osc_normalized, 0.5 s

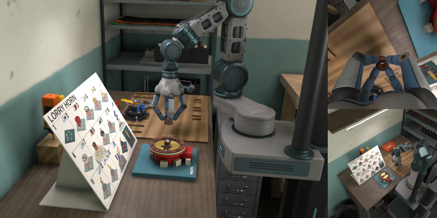R 377 -61 82, 0 1 -100, 97 25 0, 29, tips 0 -24 157, 24 0 157, 0 24 157, -24 0 157. Base. Camera 260 1147 582, 11 -93 -36, -99 -12 2

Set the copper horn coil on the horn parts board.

[0.006, -0.071, -0.258, 0.000, 0.005, 0.001, 0.82, 0.000, 0.000, 0.000, 0.000, 0.000, 0.000, 0.000, 0.000, 0.000, 0.000, 0.000, 0.000, 0.000, 0.000, 0.000]
